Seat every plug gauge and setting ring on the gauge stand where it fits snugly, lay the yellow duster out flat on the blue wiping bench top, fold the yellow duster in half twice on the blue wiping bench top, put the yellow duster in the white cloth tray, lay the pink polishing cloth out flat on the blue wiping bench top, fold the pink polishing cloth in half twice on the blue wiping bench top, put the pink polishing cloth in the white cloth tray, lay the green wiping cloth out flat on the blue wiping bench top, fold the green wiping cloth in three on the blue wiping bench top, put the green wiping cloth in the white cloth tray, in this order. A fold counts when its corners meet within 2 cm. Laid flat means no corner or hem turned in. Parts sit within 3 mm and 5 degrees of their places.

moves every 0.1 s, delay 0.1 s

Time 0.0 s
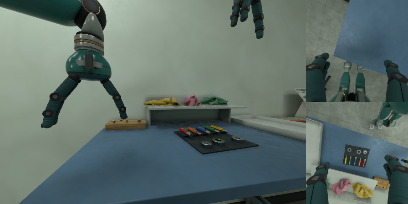C503 R576445333500600500411500454126t500425646i512574647m488574647e519422300 L463511312500600500589500546126t500575645i512426647m488426647e409457261 E472502

hold
B501499498
B503495492
B506489484
B509483476
B512479469
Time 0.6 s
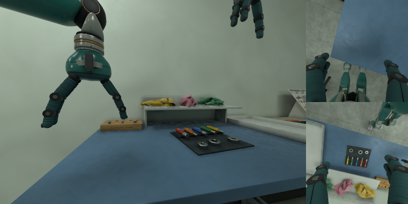C503 R580446334500600500411500455126t500425646i512574647m488574647e523424302 L467513314500600500589500545126t500575645i512426647m488426647e412459263 E472502

B514474462
B516471457
B517468452
B518465449
B519463446
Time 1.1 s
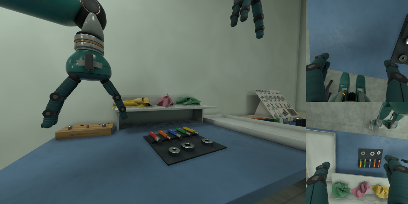C502 R585445335500600500410500456126t500425646i512574647m488574647e528423303 L472512317500600500590500544126t500575645i512426647m488426647e417458266 E472502

B520462444
B519462444
B519463446
B518465448
B517467451
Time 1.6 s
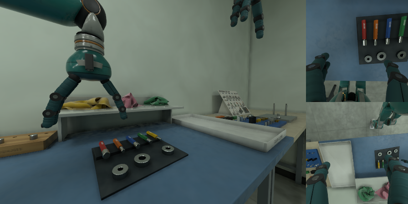C503 R577443333500600500411500454126t500425646i512574647m488574647e517420299 L464509313500600500589500545126t500575645i512426647m488426647e408455258 E472502

B516470456
B514474462
B512479468
B509484475
B507489483
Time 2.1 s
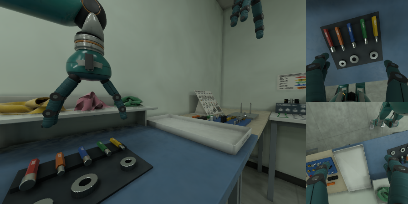C502 R578443333500600500411500455126t500425646i512574647m488574647e521420300 L465510313500600500589500545126t500575645i512426647m488426647e410456262 E472502

B504494491
hold
hold
hold
hold
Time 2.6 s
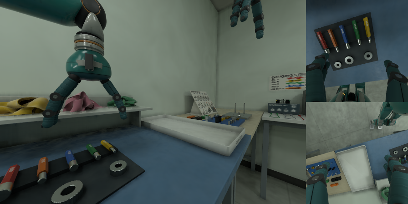C503 R571446330500600500411500454126t500425646i512574647m488574647e514423298 L458513310500600500589500546126t500575645i512426647m488426647e404459259 E472502

hold
E502500
E517504
E546511
E581519
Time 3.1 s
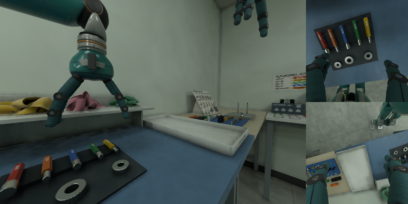C503 R573446329500600500410500456126t500425646i512574647m488574647e515423298 L459513311500600500590500544126t500575645i512426647m488426647e404459261 E474503

E611525
E630529
E633530
E620528
E593522
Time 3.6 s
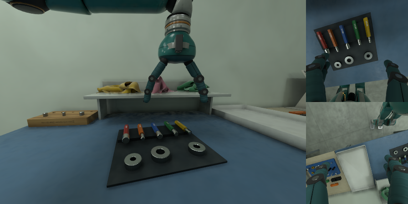C510 R622438273500600500400500509126t500425646i512574647m488574647e556416276 L516505317500600500600500491126t500575645i512426647m488426647e443451303 E509511

E557513
hold
hold
hold
hold
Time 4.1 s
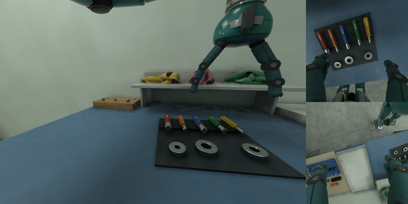C514 R633442233500600500408500539126t500425646i512574647m488574647e571419256 L545508307500600500592500461126t500575645i512426647m488426647e471454316 E524514

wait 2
L497503498t500496500i500504500m500504500
L492506496t500488500i500512500m500512500
L484510495500501500500t500488500i500512500m500512500
L478513493t500490500i500511500m500511500
L472517490500501500500t500493500i500511500m500511500
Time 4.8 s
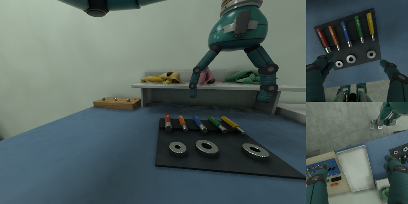C514 R633442232500600500408500540126t500425646i512574647m488574647e571419256 L541511305500600500591500460108t500564646i512438647m488438647e468455318 E524514

L468519488500501500500t500494500i500511500m500511500
L465521487500502500500t500495500i500511500m500511500
L466521487t500494500i500511500m500511500
L469519488499501501500t500493500i500511500m500511500
L475516490499501501500t500492500i500511500m500511500
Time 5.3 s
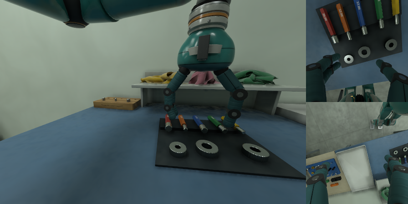C514 R631441232500600500409500541126t500425646i512574647m488574647e570418256 L522521299500600500590500457083t500554646i512454647m488454647e452459323 E524514

L482512493t500491500i500511500m500511500
L488507496500501500500t500491500i500505500m500505500
L494503498t500491500i500505500m500505500
Lt500491500
Lt500498499i500503499m500503499
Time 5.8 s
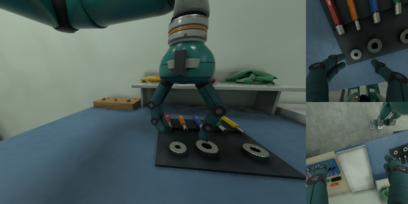C514 R633442232500600500408500540126t500425646i512574647m488574647e571419256 L516526295500600500590500456057t500540646i512466647m488466647e446463322 E524514

Lt500488498i500511498m500511498
Lt500498500i500501500m500501500
L500502501t500489498i500507499m500507499
L500506501t500501501i500495501m500495501
L500512501
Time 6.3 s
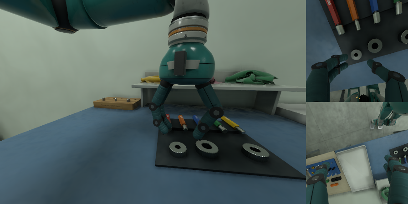C514 R633442232500600500408500540126t500425646i512574647m488574647e571419256 L516527296500600500590500456042t500531645i512472646m488472646e446463322 E524514

L499517500t500504501
L498518500
L498518500
L499514501
L500509501
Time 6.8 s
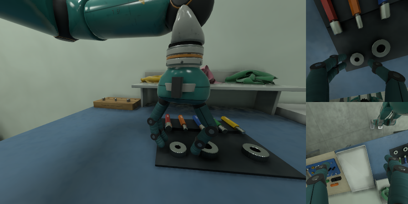C514 R631441232500600500409500541126t500425646i512574647m488574647e570418256 L514535296500600500589500455050t500534646i512467647m488467647e445467324 E524514

L500504500
hold
hold
Lt500495500i500504500m500504500
Li500505500m500505500
Lt500495500i500505500m500505500
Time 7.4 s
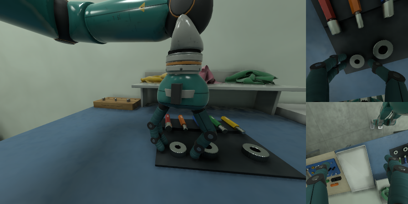C514 R633442232500600500408500540126t500425646i512574647m488574647e571419256 L516537296500600500590500456046t500532646i512469647m488469647e446469322 E524514

Lt500494500i500505500m500505500
Lt500494500i500505500m500505500
Lt500494500i500505500m500505500
Lt500494500i500505500m500505500
Lt500500499i500505500m500505500
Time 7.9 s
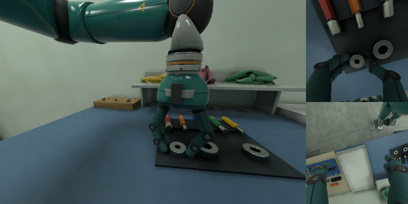C514 R633442232500600500408500540126t500425646i512574647m488574647e571419256 L516537296500600500590500456033t500525646i512475647m488475647e446469322 E524514

Li500501500m500505500
Lt500497499i500502499m500501499
Lt500487497i500507498m500505498
Lt500480494i500512496m500510496
Lt500483494i500513496
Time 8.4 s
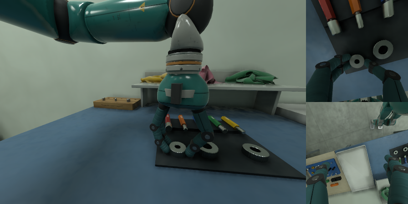C514 R631441232500600500409500541126t500425646i512574647m488574647e570418256 L514537297500600500589500455028t500523645i512477647m488479646e445468324 E524514

Lm500511497
L499496502t500485495
L498490503
L498480505e495484499
L496473507
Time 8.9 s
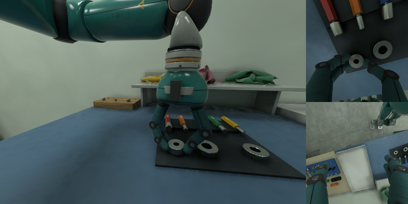C514 R631441232500600500409500541126t500425646i512574647m488574647e570418256 L514534297500600500589500455027t500522645i512477647m488479646e444465324 E524514

L488472513500499500500t500483494i500515495m500513496
L478477518500498500500t500481492i500517494m500514495
L469484521500497500500t500479491i500519493m500516494
L465492522500497500500
L464496522500497501500
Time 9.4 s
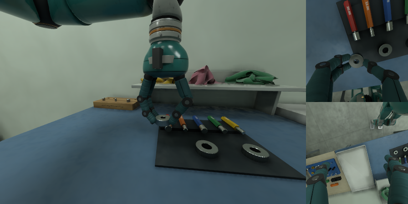C514 R633442232500600500408500540126t500425646i512574647m488574647e571419256 L506523304501600500591500458026t500522645i512477647m488480646e433460320 E524514

L466496523500497501500m500515495
L465496523500497500500
L464495524500497500500
L462495524500497500500e465491482
L462495525500497501500
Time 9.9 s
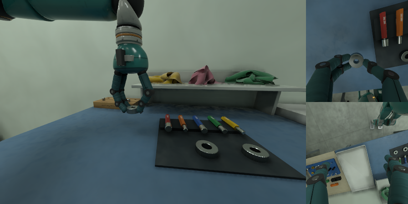C514 R633442232500600500408500540126t500425646i512574647m488574647e571419256 L485521317500600500593500464026t500521645i512477647m488480646e408457311 E524514

L464495525500497501500
L465494527500497500500
L467497529500496500500
L468498531500496500500
L472498533500497501500
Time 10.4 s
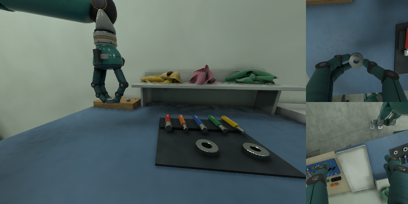C514 R631440232500600500409500541126t500425646i512574647m488574647e570418256 L466517332500600500595500468026t500521645i512477647m488480646e396454306 E524514

L477496535501497501500
L481496537501497500500
L484496540500497500500e507500505
L488497542500497500500
L493497543501497500500
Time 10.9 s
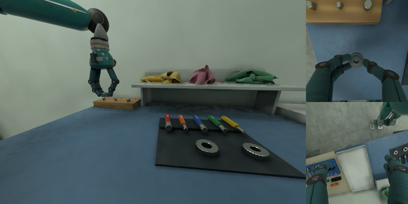C514 R631440232500600500409500541126t500425646i512574647m488574647e569417256 L453515353500600499597499475026t500521645i512477647m488480646e397454306 E524514

L495500545501498501500
L497497546501498501500
L498498541501498500500
L499499534501498500500
L499498524
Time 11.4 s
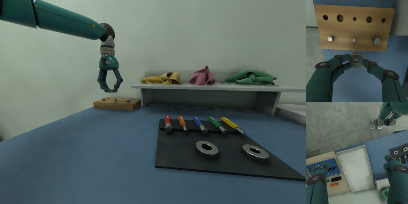C514 R633442232500600500408500540126t500425646i512574647m488574647e571419256 L451517374500600499598500480025t500521645i512477647m488480646e411461313 E524514

L500499514501499501500
L500499506
L500500502
hold
hold
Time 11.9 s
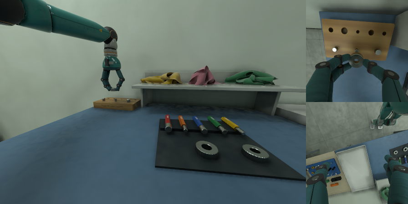C514 R633442232500600500408500540126t500425646i512574647m488574647e571419256 L451516380500600500598500481025t500521645i512477647m488480646e415461315 E524514

L500503500
L500507500
L500511501
L500515502
L500516503
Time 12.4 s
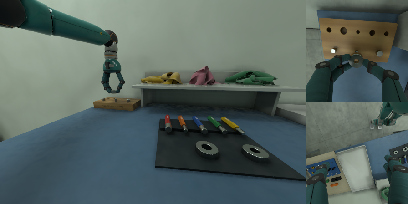C514 R633442232500600500408500540126t500425646i512574647m488574647e571419256 L451521381500600500598501481025t500521645i512477647m488480646e415463315 E524514

L500516502
L500512502
L499507501
L499503501
hold
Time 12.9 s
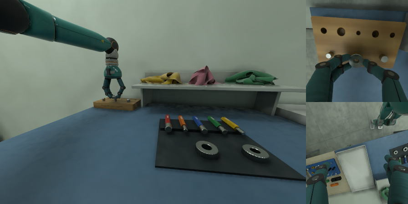C514 R633442232500600500408500540126t500425646i512574647m488574647e571419256 L451527381499600500598501481025t500521645i512477647m488480646e415465316 E524514

hold
hold
L502500500
L503501501
L502502501
L501503500
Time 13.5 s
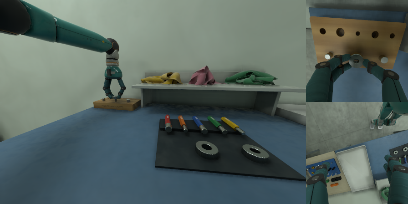C514 R633442232500600500408500540126t500425646i512574647m488574647e571419256 L452527382500600500598501481025t500521645i512477647m488480646e416466316 E524514

L501504500
L501504500
L501504500
L501501501500500499500
hold
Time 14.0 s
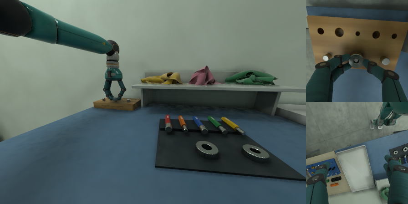C514 R633442232500600500408500540126t500425646i512574647m488574647e571419256 L452529382500600500598500481025t500521645i512477647m488480646e416467316 E524514

hold
L501500500
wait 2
L501500500
L501501500t500480492i500520492m500514495
L501502500
L502502500
L501503500
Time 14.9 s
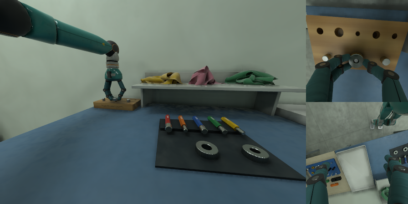C514 R633442232500600500408500540126t500425646i512574647m488574647e571419256 L452530382500600500598500481025t500521645i512477646m488480646e416467316 E524514

L501504501
L501504501
hold
L501502500
L501502500
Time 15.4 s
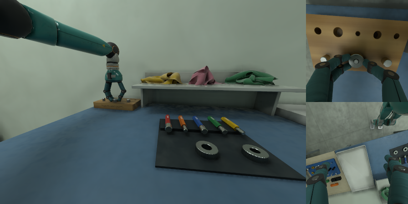C514 R633442232500600500408500540126t500425646i512574647m488574647e571419256 L452531382500600500598500481025t500521645i512477646m488480646e416468316 E524514

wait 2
Lt500490497i500510497m500507498
Lt500501500i500501500m500501500
Lt500502500i500499500m500499500
Lt500503500i500498500m500498500
Lt500503500i500497500m500497500
Lt500508500i500492500m500491500
